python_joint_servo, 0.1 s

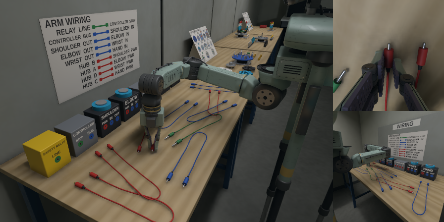R joints 10 97 -82 105 99 -96 -18, 585 331 28, 0 0 -100, 91 40 0, 12. Torso joints 618. Base. Camera 203 954 547, 41 -79 -46, -89 -46 0
arm.servo_j([0.176, 1.690, -1.438, 1.826, 1.719, -1.669, -0.321])
arm.gripper.move(0.012)
torso.move(0.618)
base.move(0.000, 0.000, 0.000)

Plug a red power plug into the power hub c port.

arm.servo_j([0.205, 1.737, -1.371, 1.815, 1.782, -1.722, -0.273])
arm.gripper.move(0.000)
